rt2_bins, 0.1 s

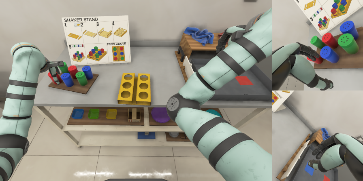R 506 -291 1137, 14 -1 -99, 99 -5 14, 12, tips 13 27 104, 17 52 106, 3 52 105. L 573 379 961, 0 0 -100, -91 -42 0, 63, tips 12 -2 104, 17 -77 105, 4 -77 105. Base. Head 0 42. Camera 129 1 1369, 66 0 -75, 0 -100 0

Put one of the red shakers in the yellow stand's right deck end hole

0 130 128 127 128 129 128 215 128 128 128 128 128 128 128 128 128 130 128 127 128 129 128 55 128 128 128 128 128 128 128 128 128 146 129 128 128 128
